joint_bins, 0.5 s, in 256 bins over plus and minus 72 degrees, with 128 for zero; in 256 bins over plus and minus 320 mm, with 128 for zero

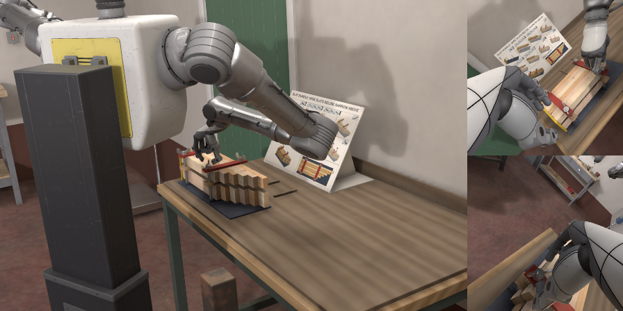R joints 43 26 -66 115 46 -64 8, 473 89 157, 0 0 -100, 18 98 0, 22, tips 15 24 123, 17 77 124, 7 47 80, -11 43 72. L joints 86 95 -102 127 104 -28 -10, 521 339 314, -7 -7 -99, -66 75 0, 40, tips 14 -23 135, 24 -79 136, 6 -79 135, -11 -79 132. Torso joints 890. Base. Camera -868 -929 716, 79 54 -31, 54 -84 -8

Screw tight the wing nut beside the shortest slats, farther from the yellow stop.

126 127 127 126 125 130 127 16 128 132 127 129 124 127 128 128 127 128 128 127 128 128 128 128 128 128 128 99 128 128 128 128 128 128 128 128 128 128 128 128 128 128 128 128
